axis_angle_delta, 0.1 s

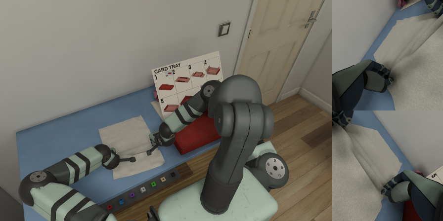R 510 -46 13, 3 0 -100, 100 1 3, 0, tips 13 37 102, 14 48 105, 3 45 103, -11 43 103. L 519 156 11, 4 0 -100, -99 9 -4, 1, tips 14 -40 101, 18 -52 104, 3 -54 104, -11 -50 102. Base. Camera -86 206 911, 62 -33 -71, -47 -88 0

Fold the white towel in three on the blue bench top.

right position: 0.0 0.0 0.9; rotation: -0.50 0.84 -0.23 0.2; thumb: 0.3 2.0 -1.0; index: 0.2 -1.5 -0.7; middle: 0.0 -0.5 -0.2; ring: 0.0 -0.1 0.0
left position: -0.1 0.1 0.5; rotation: 0.21 0.98 0.06 0.6; gripper: 0.0; thumb: 0.2 -1.5 -0.8; index: -0.1 1.2 -0.4; middle: 0.0 0.6 -0.2; ring: 0.0 0.1 0.0
base: 0.0 0.0 0.0
